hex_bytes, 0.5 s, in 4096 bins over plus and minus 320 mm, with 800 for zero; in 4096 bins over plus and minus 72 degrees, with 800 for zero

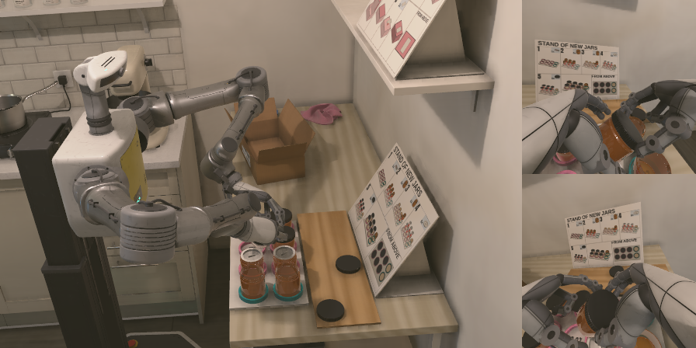R -49 922 1262, -9 71 69, 98 18 -6, 65, tips 12 11 134, 26 92 135, 7 92 135, -11 46 60. L -52 937 1303, 8 76 -64, -99 0 -12, 93, tips 10 3 134, 26 -106 135, 7 -106 135, -11 -44 71. Base. Camera 1101, -3 50 86, 100 5 0

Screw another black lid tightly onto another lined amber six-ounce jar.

80080080080080080083E8008008008008008008008008008008008008008018308008008001B18008008008008008008008008008008008008008007FF
